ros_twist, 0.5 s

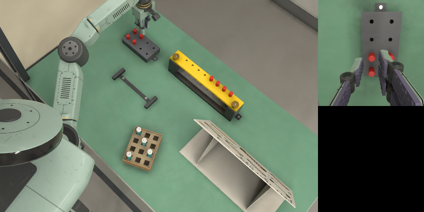R 868 86 125, 0 -1 -100, -98 22 0, 25. Base. Camera 49 -445 1367, 38 20 -90, 52 -85 3

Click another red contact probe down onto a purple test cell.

twist: {linear: {x: 0.002, y: 0.021, z: -0.052}, angular: {x: 0.00, y: 0.00, z: 0.00}}
gripper: {position: 0.025}
cmd_vel: {linear: {x: 0.000, y: 0.000}, angular: {z: 0.000}}
